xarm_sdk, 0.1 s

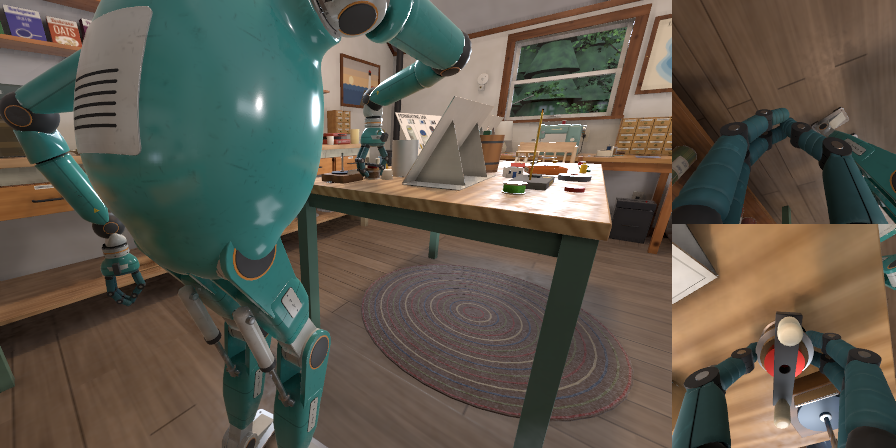R 512 -92 821, 0 0 -100, -82 57 0, 44, tips 0 -32 145, 12 30 147, -12 29 146. L -79 449 479, 1 0 -100, 81 -59 1, 0, tips 0 4 145, 12 -3 146, -12 -3 146. Base. Camera -418 -471 936, 83 47 -29, 49 -87 -2
right.set_servo_cartesian([511.6, -91.9, 821.3, -179.8, -0.1, -124.5])
right.set_gripper_position(297)
right.move_thumb(0.0, -31.6, 145.1)
right.move_index(11.5, 30.0, 146.8)
right.move_middle(-11.5, 29.1, 146.3)
left.set_servo_cartesian([-79.0, 448.6, 478.9, 179.4, -0.3, 53.8])
left.set_gripper_position(0)
left.move_thumb(0.0, 4.3, 144.6)
left.move_index(11.5, -2.6, 146.3)
left.move_middle(-11.5, -2.6, 146.3)
base.move(0.0, 0.0, 0.0)

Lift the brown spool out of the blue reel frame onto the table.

right.set_servo_cartesian([511.4, -91.6, 807.3, -179.8, 0.2, -124.5])
right.set_gripper_position(199)
right.move_thumb(0.0, -19.2, 142.3)
right.move_index(11.5, 19.7, 144.5)
right.move_middle(-11.5, 20.6, 144.8)
left.set_servo_cartesian([-79.1, 448.6, 478.9, 179.4, -0.3, 53.8])
left.move_thumb(0.0, -1.8, 141.7)
left.move_index(11.5, 2.7, 144.0)
left.move_middle(-11.5, 2.7, 144.0)
